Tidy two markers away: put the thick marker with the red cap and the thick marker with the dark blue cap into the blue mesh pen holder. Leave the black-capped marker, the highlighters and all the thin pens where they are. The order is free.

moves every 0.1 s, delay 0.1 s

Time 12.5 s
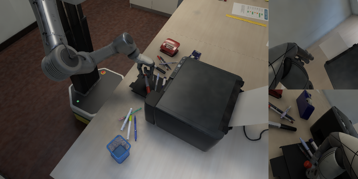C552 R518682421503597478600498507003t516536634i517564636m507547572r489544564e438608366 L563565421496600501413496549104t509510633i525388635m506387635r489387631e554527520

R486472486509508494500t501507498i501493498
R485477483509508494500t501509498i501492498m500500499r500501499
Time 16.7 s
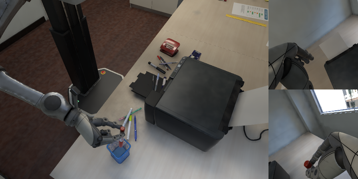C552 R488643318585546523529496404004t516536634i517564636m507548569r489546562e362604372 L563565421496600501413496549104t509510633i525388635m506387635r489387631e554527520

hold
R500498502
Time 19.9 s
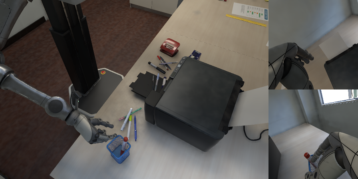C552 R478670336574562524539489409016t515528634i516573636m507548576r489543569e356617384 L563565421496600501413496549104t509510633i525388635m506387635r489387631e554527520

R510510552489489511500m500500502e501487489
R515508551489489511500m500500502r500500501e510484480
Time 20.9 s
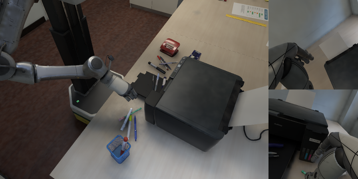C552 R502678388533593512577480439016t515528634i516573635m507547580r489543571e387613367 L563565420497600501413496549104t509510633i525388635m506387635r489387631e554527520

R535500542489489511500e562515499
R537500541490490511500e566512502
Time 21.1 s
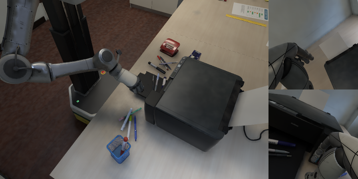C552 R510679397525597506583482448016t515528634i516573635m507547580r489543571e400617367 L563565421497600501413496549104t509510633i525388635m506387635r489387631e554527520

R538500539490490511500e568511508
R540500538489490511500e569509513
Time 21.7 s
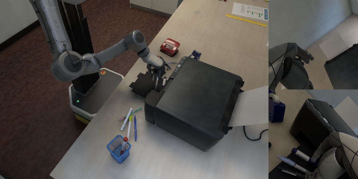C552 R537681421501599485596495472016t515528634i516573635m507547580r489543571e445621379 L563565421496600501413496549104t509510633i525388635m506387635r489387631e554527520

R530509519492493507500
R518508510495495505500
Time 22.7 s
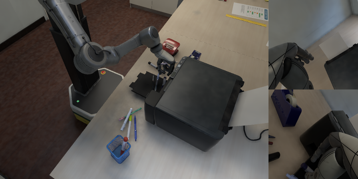C552 R546685426495597477598500479016t515528634i516573635m507547580r489543571e457620386 L563565421496600501413496549104t509510633i525388635m506387635r489387631e554527520

hold
hold
R500504496500500499500
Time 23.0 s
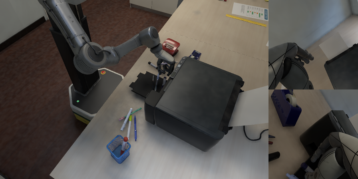C552 R545685426495597477598500479016t515528634i516573635m507547580r489543571e457621386 L563565421496600501413496549104t509510633i525388635m506387635r489387631e554527520

R501510492
R501513492499500499500
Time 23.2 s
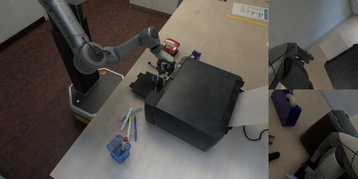C552 R546687425495597477598500479016t515528634i516573635m507547580r489543571e456621386 L563565421496600501413496549104t509510633i525388635m506387635r489387631e554527520

R501514495
R500512497500500499500
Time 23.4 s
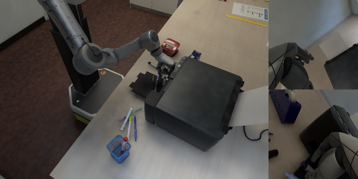C552 R546689423496597476598499479016t515528634i516573635m507547580r489543571e455622386 L563565421496600501413496549104t509510633i525388635m506387635r489387631e554527520

R500509499
R499505500
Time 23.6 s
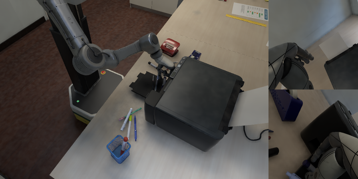C552 R546693422496597476598499479016t515528634i516573635m507547580r489543571e455623387 L563565421496600501413496549104t509510633i525388635m506387635r489387631e554527520

hold
Rt500501500
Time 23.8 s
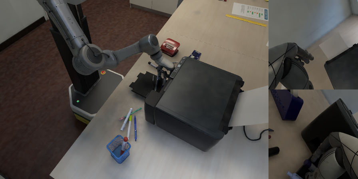C552 R547693422496597476598499479016t515528634i516573635m507547580r489543571e455623387 L563565421496600501413496549104t509510633i525388635m506387635r489387631e554527520

hold
Rt501502500
R497501501t501505500i500496500
R495501502
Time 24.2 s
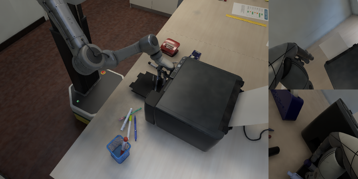C552 R546693422496597476598499479015t515529634i516572635m507547580r489543571e454623387 L563565421496600501413496549104t509510633i525388635m506387635r489387631e554527520

R494501502t501505500i500496500
R495501502t501505500i500496500
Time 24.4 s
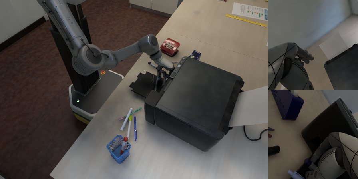C552 R546693423496597476598499479011t515532634i517570635m507547580r489543571e454624387 L563565421496600501413496549104t509510633i525388635m506387635r489387631e554527520

R496501502i500496500
R497501502t500504500i500495500
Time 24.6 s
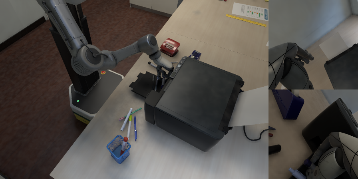C552 R545693423496597476598499479005t516536634i517567635m507547580r489543571e453624386 L563565421496600501413496549104t509510633i525388635m506387635r489387631e554527520

Rt500499500i500499500
Rt500503499i501495498r500500499
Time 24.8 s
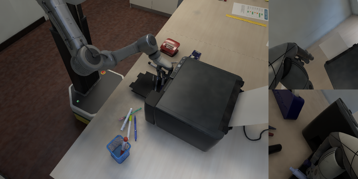C552 R544693423496597476598499479004t516537634i516567636m507547580r489543571e453624386 L563565421496600501413496549104t509510633i525388635m506387635r489387631e554527520

Rt500508498i501491497m500500497r500500497
Rt501510497i502489497
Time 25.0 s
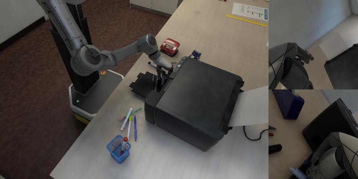C552 R544693423496597476598499479004t516537634i517566635m507548580r489543571e453624386 L563565421496600501413496549104t509510633i525388635m506387635r489387631e554527520

R498499501t501510497m500500497r500500497e502497499
R497489502t501511497i502490497m500500497r500500497e502493496
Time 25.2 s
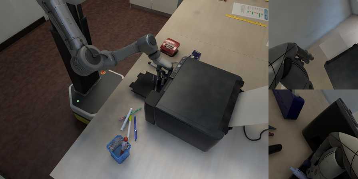C552 R544693423496597476598499479003t516537634i517565635m507548578r489543569e453624386 L563565421496600501413496549104t509510633i525388635m506387635r489387631e554527520

R494478504t500509497i501491497m500500497r500500497e501492493
R488470505501501499500t500505498i500495498m500500497r500501497e496492489
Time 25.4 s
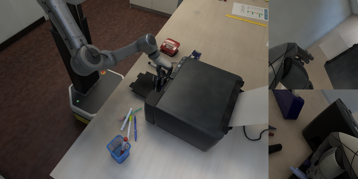C552 R544691423496597476598499479003t516538634i517565635m507548576r489543567e453623385 L563565421496600501413496549104t509510633i525388635m506387635r489387631e554527520

R482467504502502497500t500506498i500493498m500500497r500501497e489493486
R478466496505504494500t500508498i501492498m500500497r500501497e479493482
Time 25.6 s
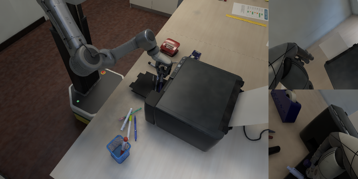C552 R541683424498597478598497478003t516537634i517565635m507548574r489544564e450620381 L563566421496600501413496549104t509510633i525388635m506387635r489387631e554527520

R476469487508507493500t501509498i502491498m500500497
R477474482509507493500t501511497i502490497m500500497r500501498
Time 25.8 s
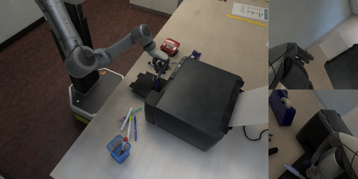C552 R537678424501598481597494476003t516537634i517565635m507548572r489544563e447620379 L563565421496600501413496549104t509510633i525388635m506387635r489387631e554527520

R479480482508506493500t501511497m500500497
R487489489504504496500t501511497m500501498r500502499
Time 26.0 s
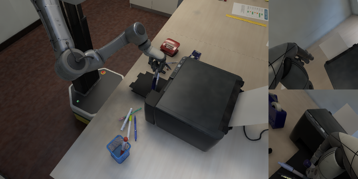C552 R532672420506599488595491470003t516537634i517565636m507548570r489545562e439619374 L563565421496600501413496549104t509510633i525388635m506387635r489387631e554527520

Rt501511497
R500499501t501509497i501491497
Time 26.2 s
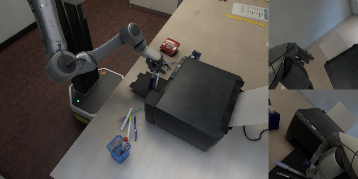C552 R529669417509599491594489467003t516538634i517565636m507549568r489546561e434618372 L563565420496600501413496549104t509510633i525388635m506387635r489387631e554527520

Rt500505498i500495498
R498497499501501499500t500504499i500496499m500499502r500499501
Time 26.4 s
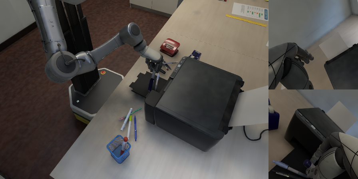C552 R529669417509599491594489467003t516538634i517565635m507549568r489547561e434618372 L563565421496600501413496549104t509510633i525388635m506387635r489387631e554527520

R489490489504503496500r500499502e482494490
R479483478507506493500m500499503r500499503e465489483
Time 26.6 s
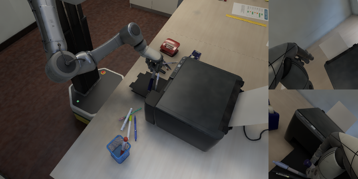C552 R529668416510599493593488465004t516537634i517566636m507548569r489546561e430617370 L563566421496600501413496549104t509510633i525388635m506387635r489387631e554527520

R474479470510508491500i501494498e453486482
R474478466511509490500e448483483
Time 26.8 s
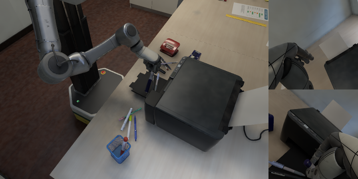C552 R524664410516599498590485459003t516537634i517566636m507548571r489545563e420614365 L563565421496600501413496549104t509510633i525388635m506387635r489387631e554527520

R475479465511509490500t501506498i501493498e448480486
R475479464511509490500t501508498i501493498m500500499r500500499e447478490
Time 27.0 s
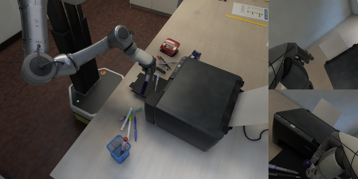C552 R518659402523597506586482452003t516537634i517565635m507548571r489545564e408609362 L563565420496600501413496549104t509510633i525388635m506387635r489387631e554527520

R475480464511509489500t501509497i501492497m500501498r500501498e448477494
R474482463510510489500t501510497i501490497m500501497r500501497e449477497
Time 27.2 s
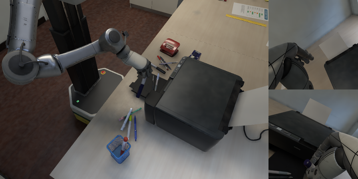C552 R514655396529595511582481446003t516537634i517565635m507548571r489545564e402607361 L563565420496600501413496549104t509510633i525388635m506387635r489387631e554527520

R474483462510510489500t501511497i501489497e451477500
R474484463511509489500t501510497i502489497
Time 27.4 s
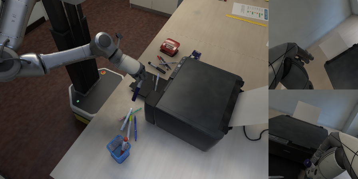C552 R509651387538591516576479439003t516538634i517565635m507548569r489546562e390601360 L563566420496600501413496549104t509510633i525388635m506387635r489387631e554527520

R475485462511509489500t501510497
R477485461511509489500t501510497
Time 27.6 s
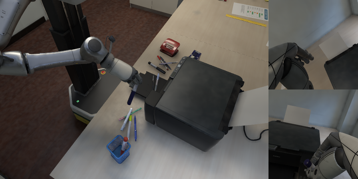C552 R504647379546586521570479432003t516538634i517565635m507549568r489546561e379596360 L563565420496600501413496549104t509510633i525388635m506387635r489387631e554527520

R477487461510510489500
R477489460510510489500
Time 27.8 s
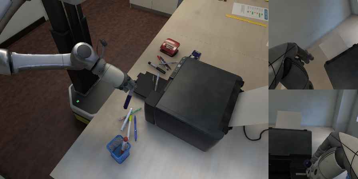C552 R498643367556579525562480424003t516538634i517565635m507549568r489546561e366591364 L563565420496600501413496549104t509510633i525388635m506387635r489387631e554527520

R480490459510510489500e473507517
R482491458510510488500e480513517
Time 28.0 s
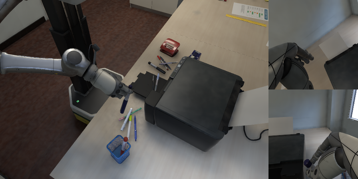C552 R493640358564572527555482419003t516538634i517565635m507549568r489546561e360592368 L563565421496600501413496549104t509510633i525388635m506387635r489387631e554527520

R484492458510510488500e485519517
R484494457511510489500
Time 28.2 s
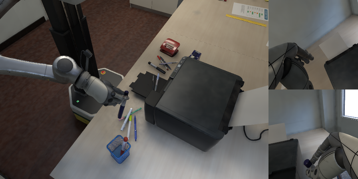C552 R489638349572564528548484414003t516538634i517565635m507549568r489546561e356594371 L563565420496600501413496549104t509510633i525388635m506387635r489387631e554527520

R485496456511510489500
R486498457510510489500
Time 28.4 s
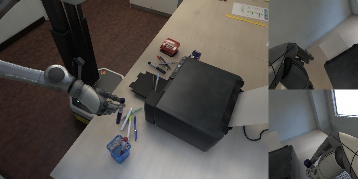C552 R487637341577557528542487410003t516538634i517565635m507549568r489546561e355596373 L563565420496600501413496549104t509510633i525388635m506387635r489387631e554527520

R488502463509509490500
R492504472507507492500
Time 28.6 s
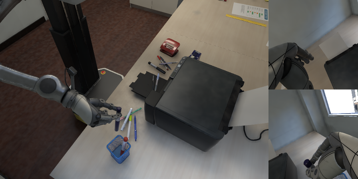C552 R484636331583549527535492407003t516538634i517565635m507549568r489546561e354601375 L563565420496600501413496549104t509510633i525388635m506387635r489387631e554527520

R496502485504504496500
R499500496501502499500t501508498i501491497m500500499
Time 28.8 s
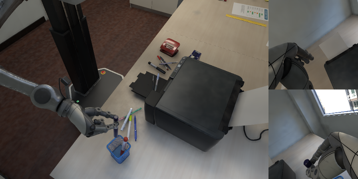C552 R482637324587542525530495405003t516538634i517565635m507549568r489546561e355605377 L563565420496600501413496549104t509510633i525388635m506387635r489387631e554527520

Rt501507498i501492497
Rt501504499i500496499m500500501
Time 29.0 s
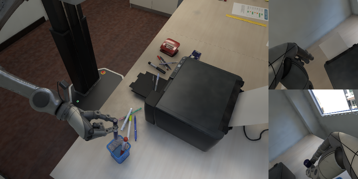C552 R482637322588540525529497404003t516538634i517565635m507549568r489546561e355606377 L563565420496600501413496549104t509510633i525388635m506387635r489387631e554527520

Rm500499502r500499502
Rm499499503
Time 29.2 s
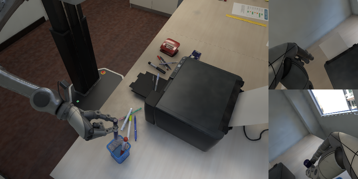C552 R482637322588540524528496404003t516537634i517565635m507549568r489546561e355606377 L563565421496600501413496549104t509510633i525388635m506387635r489387631e554527520

Rr500499502
R500498503
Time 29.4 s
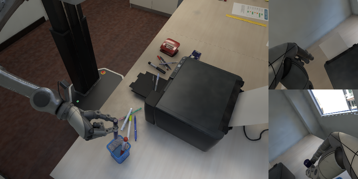C552 R482638322588541524528496404003t516537634i517566636m507547570r489545562e355606377 L563565420496600501413496549104t509510633i525388635m506387635r489387631e554527520

hold
Rt501504499i501494498m500500502r500500501
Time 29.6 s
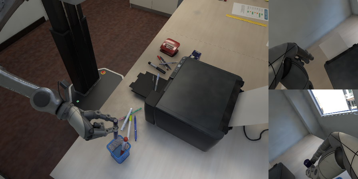C552 R482637323588541524528496404003t516537634i517566636m507547570r489545563e355606377 L563565420496600501413496549104t509510633i525388635m506387635r489387631e554527520

hold
hold
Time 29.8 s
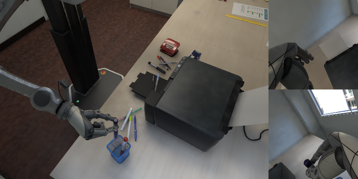C552 R482637323588541524528496404003t516537634i517565635m507547572r489545563e355606377 L563565421496600501413496549104t509510633i525388635m506387635r489387631e554527520

R496511499
R494524496
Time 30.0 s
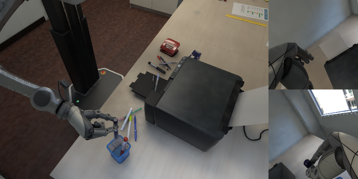C552 R482638323588541524528496404003t516537634i517565635m507547572r489545564e355607378 L563565421496600501413496549104t509510633i525388635m506387635r489387631e554527520

R495532498
R497537500t501506498
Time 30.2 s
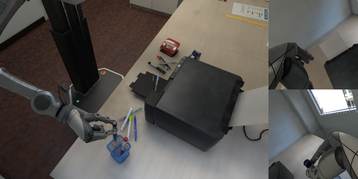C552 R481645321588541524528496404003t516537634i517565635m507547572r489545564e356612380 L563565421496600501413496549104t509510633i525388635m506387635r489387631e554527520

R498542501t501507498i501493498m500501499r500500499
R499542501t501508498i501492498m500501498r500501498
